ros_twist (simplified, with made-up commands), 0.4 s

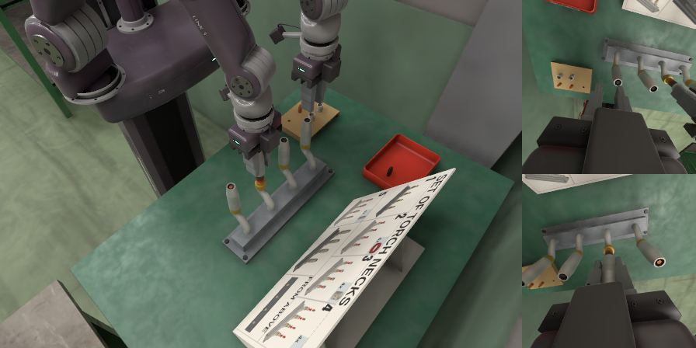R 401 -65 1038, 1 0 -100, 0 -100 0, 25. L 400 114 1085, -1 0 -100, -1 -100 0, 24. Base. Camera 714 -365 1581, -43 42 -80, 74 67 -5

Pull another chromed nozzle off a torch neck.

right_twist: {linear: {x: 0.001, y: 0.001, z: 0.092}, angular: {x: 0.00, y: 0.00, z: 0.00}}
right_gripper: {position: 0.014}
left_twist: {linear: {x: 0.000, y: 0.000, z: 0.000}, angular: {x: 0.00, y: 0.00, z: 0.00}}
left_gripper: {position: 0.024}
cmd_vel: {linear: {x: 0.000, y: 0.000}, angular: {z: 0.000}}
